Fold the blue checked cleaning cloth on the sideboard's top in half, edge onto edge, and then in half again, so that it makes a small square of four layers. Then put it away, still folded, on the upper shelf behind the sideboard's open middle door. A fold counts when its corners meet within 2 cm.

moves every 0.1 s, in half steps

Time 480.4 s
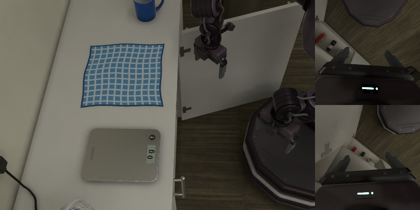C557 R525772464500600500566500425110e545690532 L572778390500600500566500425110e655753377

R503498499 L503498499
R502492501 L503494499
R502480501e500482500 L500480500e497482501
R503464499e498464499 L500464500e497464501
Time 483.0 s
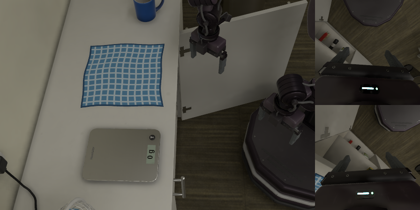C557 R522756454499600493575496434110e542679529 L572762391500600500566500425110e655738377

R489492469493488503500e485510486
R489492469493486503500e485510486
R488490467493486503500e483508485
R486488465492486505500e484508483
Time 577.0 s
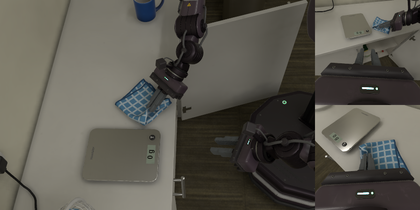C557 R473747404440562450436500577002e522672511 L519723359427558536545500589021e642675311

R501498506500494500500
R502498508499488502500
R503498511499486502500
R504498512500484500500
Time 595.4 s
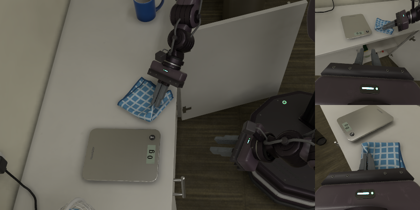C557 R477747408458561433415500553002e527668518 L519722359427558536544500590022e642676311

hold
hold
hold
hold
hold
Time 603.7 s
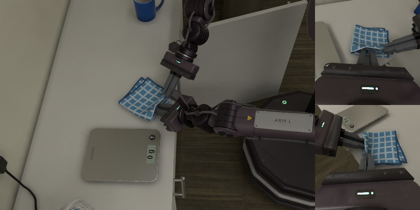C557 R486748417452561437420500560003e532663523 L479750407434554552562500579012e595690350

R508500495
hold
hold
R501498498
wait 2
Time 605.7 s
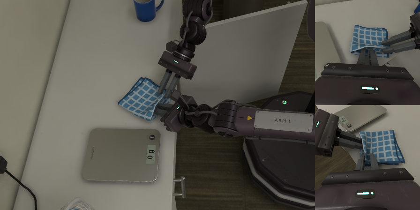C557 R484748419452561437420500560017e532662524 L479750407434554552562500579012e595690350

R504484505
R507472511502500501505
R503466521e524478522
R494466532499500502505e530480521
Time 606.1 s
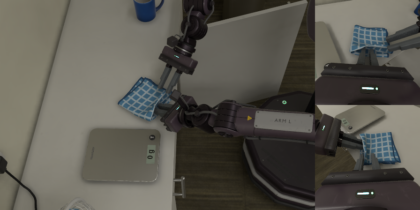C557 R484744421452562437420499560022e536659526 L479750406434554552562500579012e595690350

R476478542496500502500
R463494548496500502500
R455508545496500502500
R458516537496500502504
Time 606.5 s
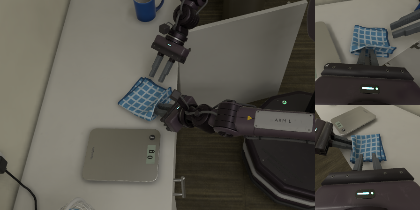C557 R477742431451559436420500560027e540655529 L479750407434554552562500579012e595690350

R464516527
R476514520499500502500
R488508511
R498502503
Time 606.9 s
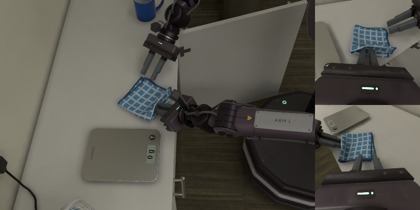C557 R471745435451558435420500560031e539656528 L479750407434554552562500579012e595690350

hold
hold
hold
R504502498500500500477
R505508496
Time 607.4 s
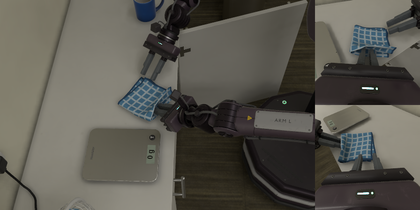C557 R471746435451558435420500560031e539656528 L479750407434554552562500579012e595690350

R505510496
R504510498499500502500
R506512499
R503512499
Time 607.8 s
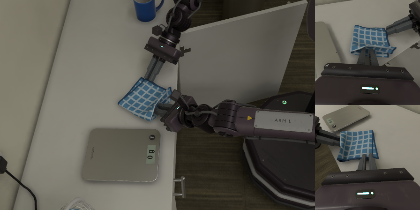C557 R472748434450557435420500560005e538658528 L479750407434554552562500579012e595690350

R503512499
R502512501500500500497
R498508503
R495506504501500498507
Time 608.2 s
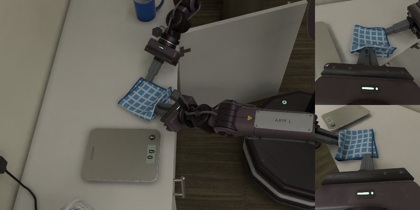C557 R471750435450557434420500560000e537658527 L479750406434554552562500579012e595690350

R494506506
R493506507
R493506507
R495504508
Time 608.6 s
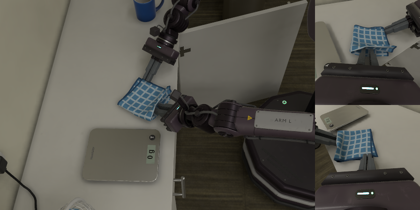C557 R470750436451557434420500560003e536659527 L479750406434554552562500579012e595690350

hold
hold
hold
R502496504
R507488504503502499506
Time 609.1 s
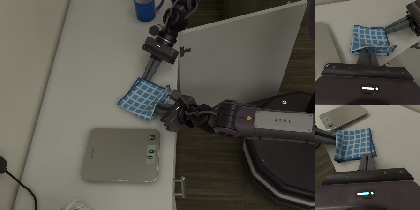C557 R469749436451557435420500560004e537658527 L479750407434554552562500579012e595690350

R515480507
R521480508500500500508
R524484508
R519488507
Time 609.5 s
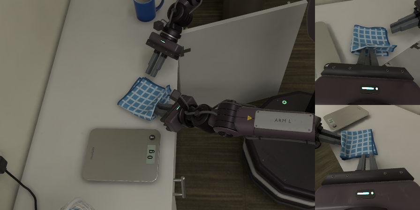C557 R474746438450558435421500561012e540655529 L479750407434554552562500579012e595690350

R511492505
hold
hold
hold
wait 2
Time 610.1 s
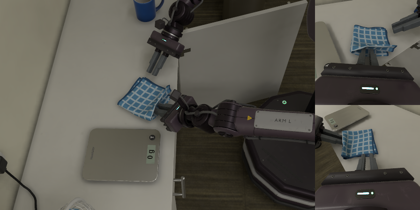C557 R474745439450558435421500561012e541654530 L479750407434554552562500579012e595690350

R493502496500500500495
R484506492
R485510490
R488510493
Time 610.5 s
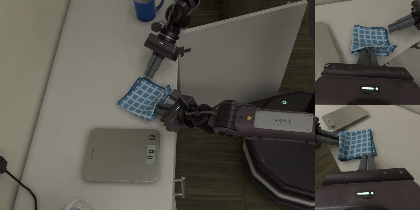C557 R471747437451558435420500561004e539656528 L479750407434554552562500579012e595690350

R493510496
R496510500
R500512500
R501512498
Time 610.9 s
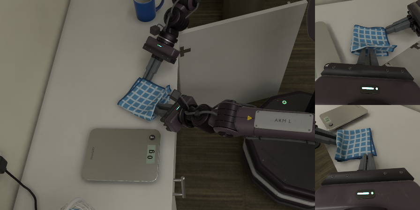C557 R470750437450557435420500561004e537658527 L479750407434554552562500579012e595690350

R497506501
R493506503
R491506504
R492506505
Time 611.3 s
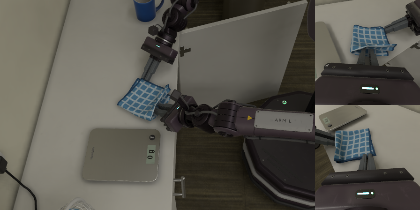C557 R468750437450557434420500560004e536658527 L479750407434554552562500579012e595690350

R495506504
R500504504
R502492504
R510482504503500499505
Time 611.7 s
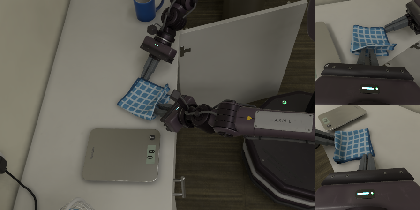C557 R468749437451558435420500561004e537658527 L479750407434554552562500579012e595690350

R522474502
R535476501500500500508
R538482500
R533486500e515492510
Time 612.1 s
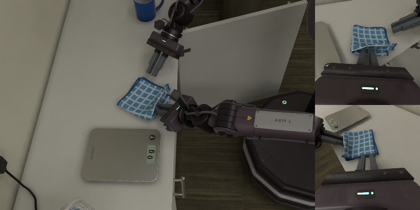C557 R475745437451558435420500561012e541654529 L479750407434554552562500579012e595690350

R521492501e510500506
hold
hold
hold
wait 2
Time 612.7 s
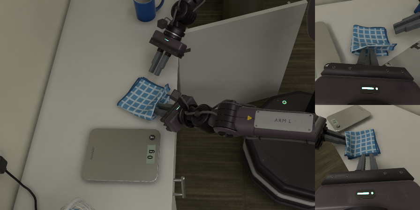C557 R476744438451558435420500561012e542653530 L479750407434554552562500579012e595690350

R491494488500498500503 L509498496
R478488475503498499507 L514490497499500497497
R465482462504496498500 L518484504
R459480453505494496508 L524484515498500499496
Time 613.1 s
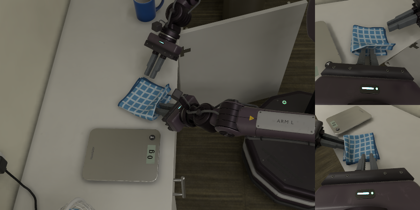C557 R471742433452559435419500559014e539656529 L481748407434555552562500579012e597690347

R454486445505496496500 L528490522
R452494442505496496500 L527494529
R450502441504496498500 L520498529
R452506444504496498500 L514502527
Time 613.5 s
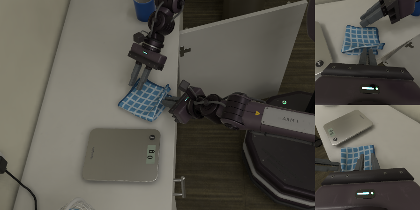C557 R460741420457563435417501556020e530664521 L486747412434555551562500579006e598690345

R463508453 L507504526
R475510468502498501500 L504504524502502501504
R487518483 L500504519502500501504
R494522491 L497506512500500500504
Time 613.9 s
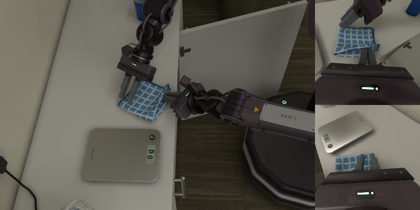C557 R453744412458564435416500554020e524670514 L486748417434555552562500578006e598692347

R499522497 L497508505500500500497
R503518499 L500510500500500500497
R503514499 L503510499
R503512499 L504514500
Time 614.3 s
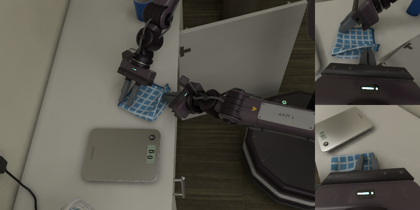C557 R453749412458564435416500555020e523672513 L486750418434554552562500578000e597692349

R502508501 L504514498
hold
R502504501 L509514501
L512514503
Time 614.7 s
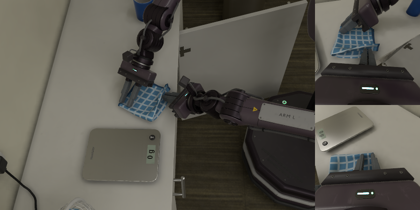C557 R453749412458563435416500555020e523672512 L486750418434554552562500579003e597693349

L516514505
L517514506
L516514505
L516514505
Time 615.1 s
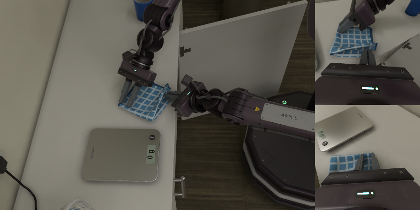C557 R453749412458563435416500555020e523672512 L487750419433553552562500579003e598693348

hold
hold
hold
R502496501504500498500 L509508501496502495500
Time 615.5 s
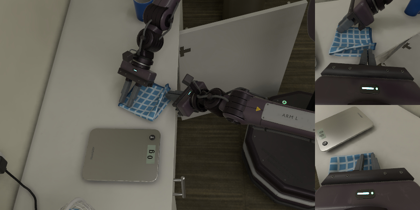C557 R453749412458564435416500555020e523672512 L488750420434554552562500579003e598693347

R503488502 L512500500496502495507
R504480500501502498500 L517488492
R508474503500502500503 L525478478498500496510
R514468504 L539468461
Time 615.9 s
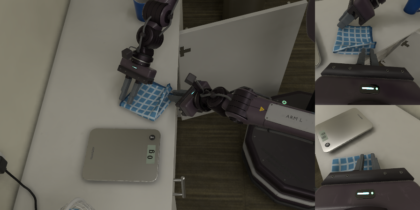C557 R454746413458565437417500555020e524671514 L492747416435556551562500578013e600691343

R519466507500500500507 L548462442500500500503
R529470511 L553462430
R535474515499502502504 L553462422500496500500
R541478514 L546462415500492500500
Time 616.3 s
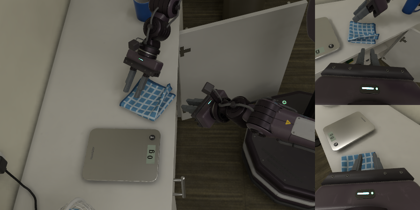C557 R460739415457564437417500556031e527667518 L503739400434556550560500580016e611687329

R545482511497502501503 L541464412498490499503
R550488507 L537466410498490499500
R557494503499502502504 L538466408499490497500
R559498499499504502500 L538464408499488497500
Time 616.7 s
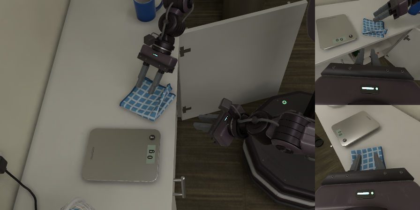C557 R471737416455563437418500558038e532662523 L511731380431558543553500585019e625682318

R559498499499504502503 L537464410498488499500
R554498501 L536468416498490499500
R545500500 L532472426498490499503
R533500500498502499500 L523478444500492500500
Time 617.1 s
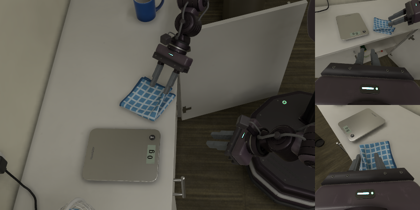C557 R482737416454563437419500559041e534660525 L518724363428559537546501589019e638678312

R524500499 L517486461501496498500
R514500500 L510492480
hold
hold
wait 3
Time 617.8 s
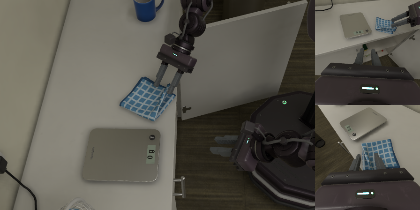C557 R484738416454563437420501559041e535659526 L519723359428559536545500589022e641676311

R499502483503498507500
R496508469505496510497
R494518464505496510500
R495524466505496510500
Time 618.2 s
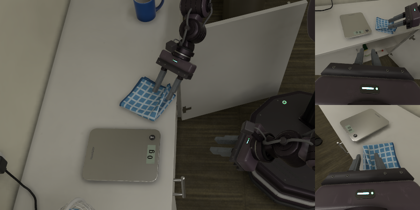C557 R483740411452562438418494558041e531664522 L519723359428559536545500589022e641676311

R498528477
R498530492501500503500
R501528498 L503498499
R503524499
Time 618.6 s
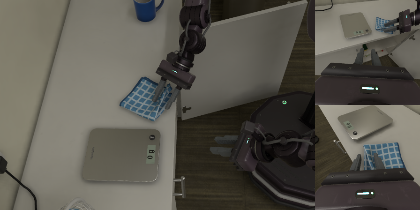C557 R482747408451561438418491557038e527668518 L519723359428559537545500589022e641676311

R503518499
R503514499
R502510501
R502504501
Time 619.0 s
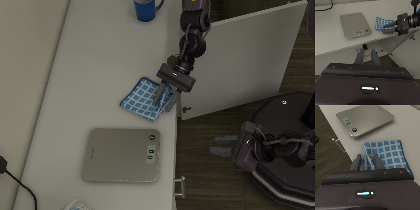C557 R482750407450561438418491557038e527670517 L519723359428559536545500589022e641676311

hold
R502504501503500499462
hold
hold
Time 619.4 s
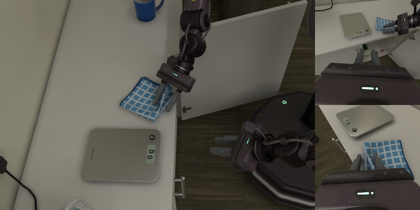C557 R482750407451561438418491557038e527670517 L519723359428559536545500589022e641676311

hold
hold
R503504502500500500500
hold
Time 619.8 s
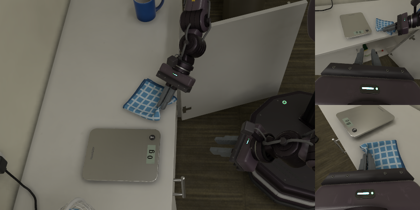C557 R482750407450561438418491557004e527670517 L519723359428559536545500589022e641676311

hold
hold
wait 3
R501494503
R500482504502500497500
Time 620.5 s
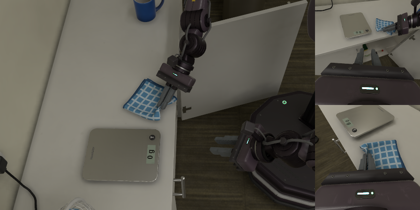C557 R482749408450561438418491557004e527670518 L519723359428559537545500589022e641676311

R494468506500500496500
R491460506499500494500
R490462508497500493500
R491470506496500495500
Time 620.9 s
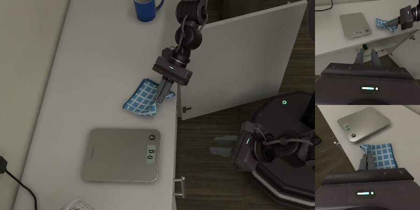C557 R480742409453562438418495557004e529666520 L519723359428559536545500589022e641676311

R495482504
hold
hold
hold
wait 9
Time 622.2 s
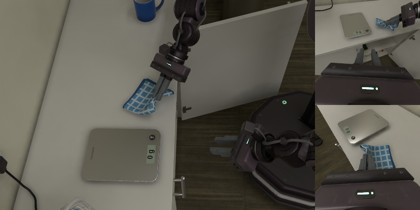C557 R479740410453562437418496557004e529665521 L519723359428559536545500589022e641676311

R494486506499500497500
R485472509
R478458517497498498500
R474448519495498497500
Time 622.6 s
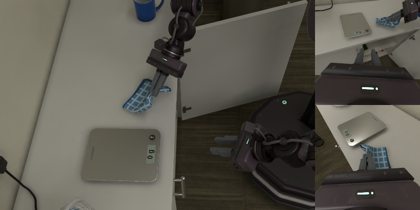C557 R475735411455562436418498557004e531663522 L519723359428559537545500589022e641676311

R470444521497498498500
R470442521498496499500e513494513
R473440521498494499500 Le498494499
R476440520497494501500
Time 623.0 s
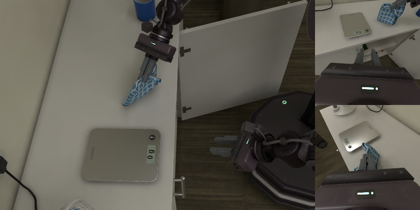C557 R469723416457561433416501554004e535660526 L519723359428559537545500589022e641676311

R482450517499494502500
R488464511499496502500
R494480506
hold
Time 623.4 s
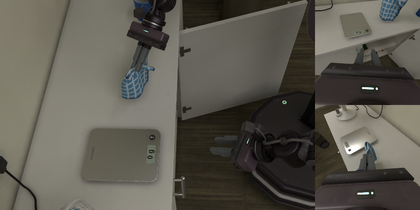C557 R465715419459560432415500552004e537658527 L519723359428559537545500589022e641675311

R503498499
hold
hold
hold
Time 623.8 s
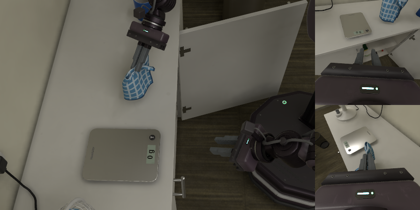C557 R465715419459560432415500552004e537658527 L519723359428559537545500589022e641675311

hold
hold
hold
hold
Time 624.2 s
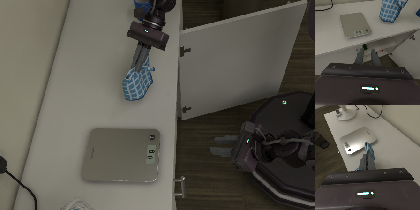C557 R465715419459560432415500552004e537658527 L519723359428559537545500589022e641675311

hold
hold
hold
hold
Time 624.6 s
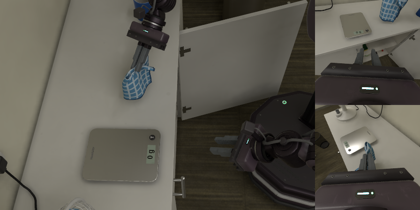C557 R465715419459560432415500552004e537658527 L519723359428559537545500589022e641675311

hold
hold
hold
hold
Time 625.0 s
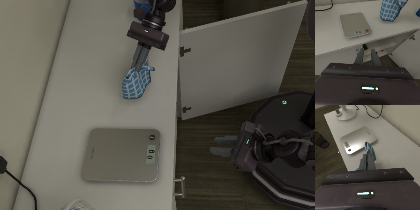C557 R465715419459560432415500552004e537658527 L519723359428559536545500589022e641675311

hold
hold
R504498500
R522498499500498500500
